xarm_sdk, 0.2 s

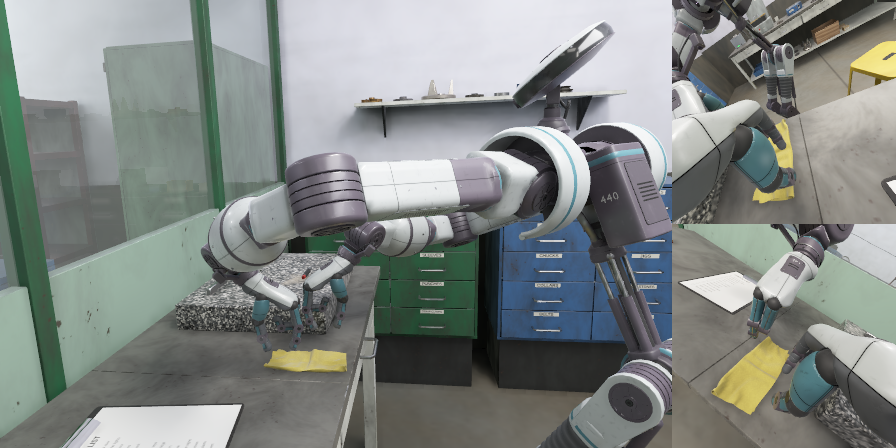R 428 476 924, -13 7 -99, 53 85 -1, 22, tips 22 28 153, 22 87 155, 9 54 93. L 403 620 920, -5 3 -100, 53 85 0, 22, tips 22 -29 153, 23 -87 155, 9 -54 93. Camera -532 1104 1401, 80 -56 -19, -58 -81 -4
right.set_servo_cartesian([427.9, 476.4, 924.5, -179.7, -8.3, 147.8])
right.set_gripper_position(157)
right.move_thumb(21.6, 28.3, 153.3)
right.move_index(22.4, 87.2, 154.6)
right.move_middle(8.8, 54.3, 92.6)
left.set_servo_cartesian([403.2, 620.1, 920.0, 180.0, -3.4, 148.3])
left.set_gripper_position(154)
left.move_thumb(21.7, -28.9, 153.2)
left.move_index(22.7, -87.4, 155.1)
left.move_middle(8.6, -54.3, 93.0)

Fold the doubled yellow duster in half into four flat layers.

right.set_servo_cartesian([443.7, 498.4, 920.6, -179.7, -10.1, 139.8])
right.set_gripper_position(158)
right.move_thumb(21.6, 28.5, 153.3)
right.move_index(22.3, 87.3, 154.6)
right.move_middle(8.7, 54.2, 92.5)
left.set_servo_cartesian([385.7, 591.8, 918.0, 180.0, -3.4, 140.3])
left.set_gripper_position(155)
left.move_thumb(21.7, -29.2, 153.2)
left.move_index(22.6, -87.6, 155.0)
left.move_middle(8.6, -54.2, 92.9)
